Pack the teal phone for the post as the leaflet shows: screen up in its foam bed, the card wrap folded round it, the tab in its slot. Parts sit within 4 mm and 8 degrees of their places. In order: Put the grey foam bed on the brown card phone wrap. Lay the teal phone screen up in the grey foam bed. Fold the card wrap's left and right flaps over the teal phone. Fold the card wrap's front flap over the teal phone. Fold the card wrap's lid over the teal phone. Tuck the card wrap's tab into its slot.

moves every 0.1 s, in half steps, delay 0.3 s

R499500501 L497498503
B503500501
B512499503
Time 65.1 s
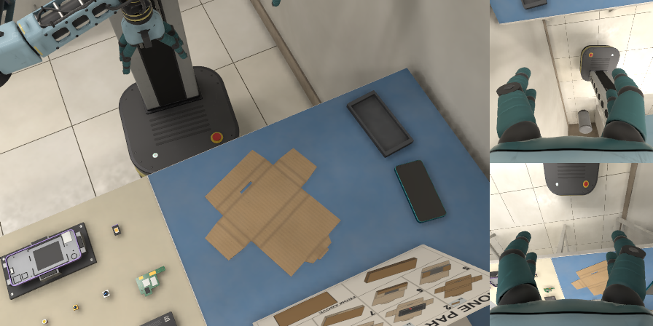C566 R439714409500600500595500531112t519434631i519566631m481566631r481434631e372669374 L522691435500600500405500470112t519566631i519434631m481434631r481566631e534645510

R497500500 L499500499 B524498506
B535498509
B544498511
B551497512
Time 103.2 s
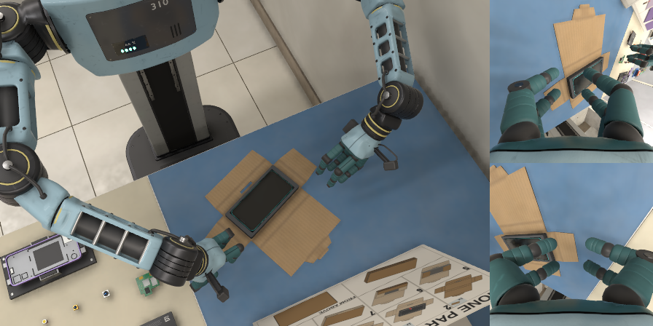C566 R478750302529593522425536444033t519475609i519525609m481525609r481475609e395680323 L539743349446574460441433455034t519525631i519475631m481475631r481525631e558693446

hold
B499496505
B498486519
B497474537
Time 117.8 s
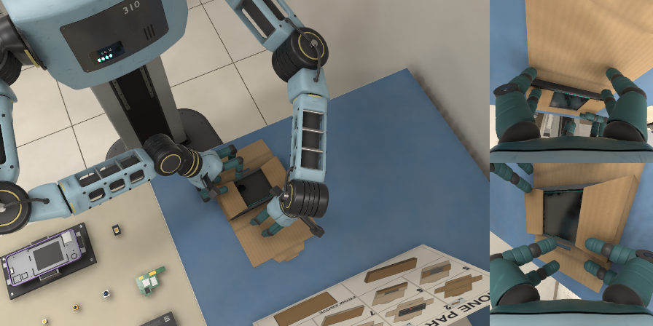C566 R482759352559580509434555449033t519475609i519524609m481525610r481475609e384696313 L508758333478595523433502426099t519557631i519443631m481443632r481558631e520699397

R493506499 L494490505486502512500
Ri500504502 L488484511483510515500m500508501
Ri500505503 L479484515485520514500
Ri500506503 L468488521490532512500m500503500
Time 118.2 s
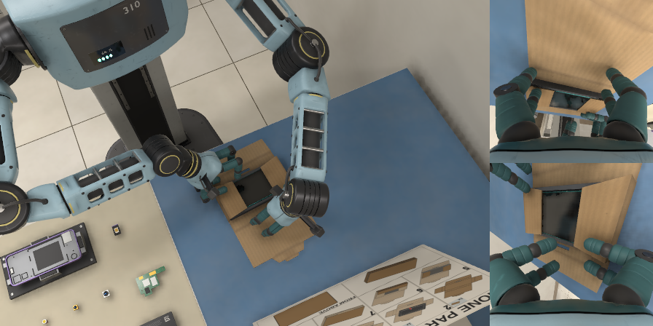C566 R482759352559580509434554448031t519475609i519522608m481525610r481475609e384696313 L508757333477595521432500427099t519557631i519443631m481443632r481558631e520700397

Ri500507504 L461496524496538506500m500500499
R497504499502502499500 L464502523502538499500m500498500
Ri500508504 L469506518505534493500m500497499
Ri500509504 L476512510509524487500m500496500
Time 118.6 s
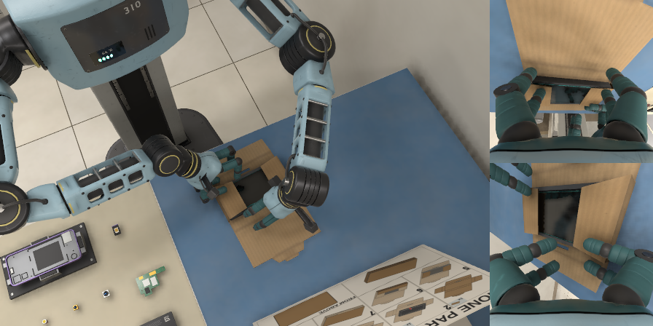C566 R482759352559580509434554448031t519475609i519522608m481525610r481475609e383696313 L504755335473595517424490436099t519557631i519443631m481449633r481558631e523701402

L482516505510514484500m500496499
R498506501i500509504 L491516500507506487500m500496499
R498504501i500509504 L496512500m500497499
R497494504500502500500i500510505
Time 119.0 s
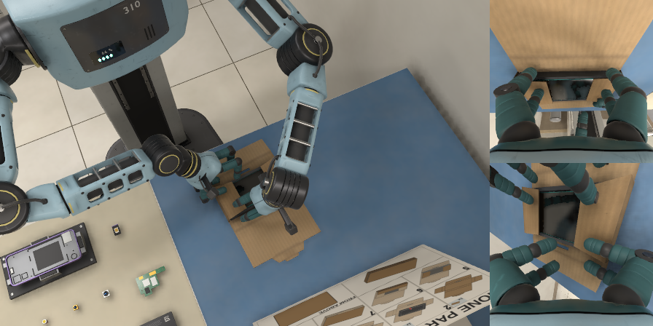C566 R482759352559580508434554448032t519475609i519523608m481525610r481475609e384696313 L500756338481595525413495451099t519557631i519443631m481446632r481558631e522701400

R496484509498504501500 Lm500498500
R489476523501516502500i500509504
R487474536505530502500e513512507
R489478541511546504500i500499498
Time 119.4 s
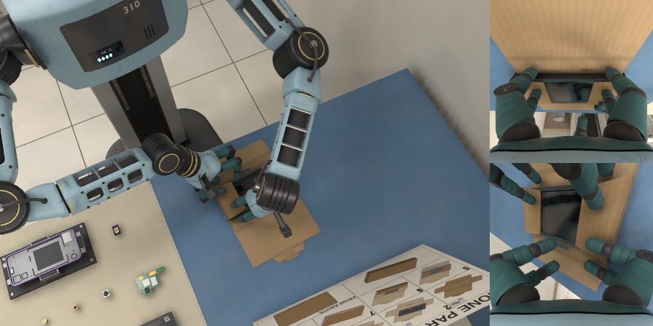C566 R481758352559581508433554448034t519475609i519525610m481525610r481475609e384695313 L499758338485595527412499453099t519557631i519443631m481443631r481558631e520701398

R494484537513560504500i500497497
R498488532514568506500i500497497
R501490529514570506500i500498498
R503494528514572506500 Lr500499501
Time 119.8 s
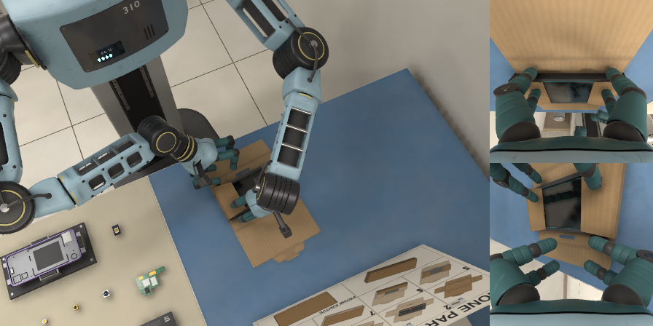C566 R479754357558582499424554464037t519475609i519528612m481525610r481475609e385697314 L499758338485595527412499453099t519557631i519443631m481442631r481558631e520701398

R506496526514572506500
R506498526514572506500e561532545
R508500525515572508500e568510537 Lm500501500r500499500
R510504524515570508500e575484529 Lr500498500
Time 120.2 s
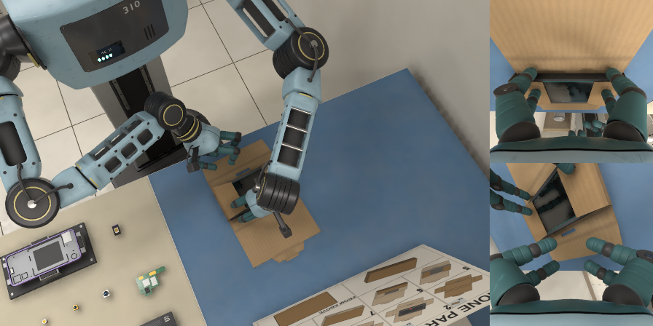C566 R480753362551585484415552504034t519475609i519525610m481525610r481475609e393705320 L499758338485595527412499453099t519557631i519443631m481442631r481558631e520701398

R511506521514570506500e577466524
R512512519514570506500e573464524 Lm500501500
R510516515514570506500e563470527
R508522512514566506500e548484529
